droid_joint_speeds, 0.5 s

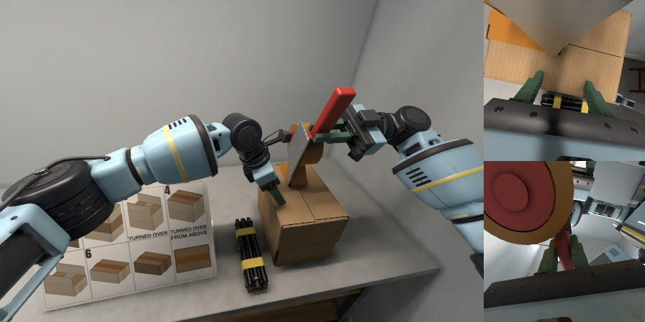R joints 85 36 -32 75 139 -81 94, 557 -164 1184, -14 99 0, -90 -13 -41, 22. L joints 111 7 -81 72 91 -70 -18, 567 -95 1006, 9 -47 -88, -99 -14 -3, 70. Torso joints 432. Base. Head 0 34. Camera 189 0 1360, 83 0 -56, 0 -100 0

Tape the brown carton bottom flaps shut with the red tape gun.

[-0.36, 0.26, 0.19, 0.59, 0.07, 0.19, -0.17, 1.00, 0.00, 0.00, 0.00, 0.00, 0.00, 0.00, 0.00, 0.36, 0.001, 0.000, 0.000, 0.000, 0.00, 0.00]
